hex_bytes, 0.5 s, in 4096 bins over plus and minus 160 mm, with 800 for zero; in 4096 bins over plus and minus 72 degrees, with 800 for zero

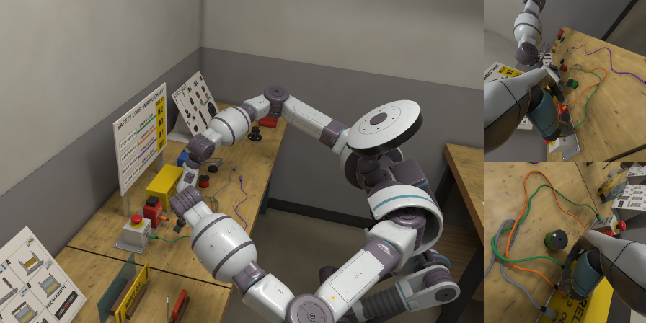R -176 996 1278, -31 86 41, -23 34 -91, 1, tips 25 42 133, 27 72 135, 9 56 78. L -138 888 1002, -39 91 18, -24 9 -97, 15, tips 24 -33 133, 26 -83 135, 9 -54 92. Base. Camera 1838, 4 53 85, 100 -8 0

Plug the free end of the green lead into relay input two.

7BD817828800800800FFC800800800800800800800800800800800800800800800DEA800800800800800800800800800800800800
